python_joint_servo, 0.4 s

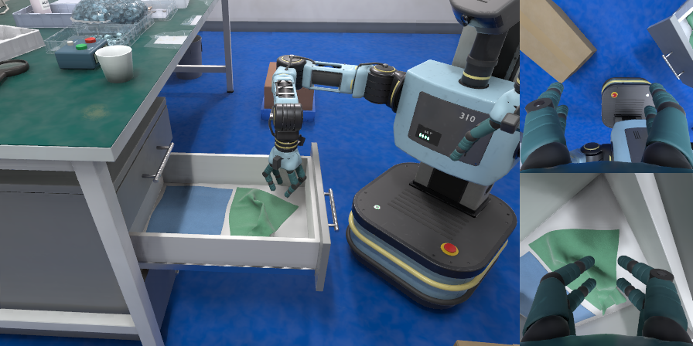R joints 93 65 -91 113 91 -91 -55, 438 -267 413, 1 -1 -100, -23 97 -1, 30, tips 18 -23 131, 19 23 131, -19 23 131, -19 -23 131. L joints 143 42 -102 93 -49 111 -35, 386 182 700, 0 0 -100, 0 -100 0, 112, tips 19 66 131, 19 -66 131, -19 -66 131, -19 66 131. Torso joints 132. Camera 1017 280 1059, -53 -59 -60, -74 67 0
right.servo_j([1.617, 1.136, -1.581, 1.977, 1.589, -1.589, -0.961])
right.gripper.move(0.030)
right.move_thumb(0.018, -0.023, 0.131)
right.move_index(0.019, 0.023, 0.131)
right.move_middle(-0.019, 0.023, 0.131)
right.move_ring(-0.019, -0.023, 0.131)
left.servo_j([2.494, 0.728, -1.782, 1.628, -0.849, 1.937, -0.607])
left.gripper.move(0.112)
left.move_thumb(0.019, 0.066, 0.131)
left.move_index(0.019, -0.066, 0.131)
left.move_middle(-0.019, -0.066, 0.131)
left.move_ring(-0.019, 0.066, 0.131)
torso.move(0.132)

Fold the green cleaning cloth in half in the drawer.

right.servo_j([1.613, 1.151, -1.577, 1.993, 1.600, -1.592, -0.939])
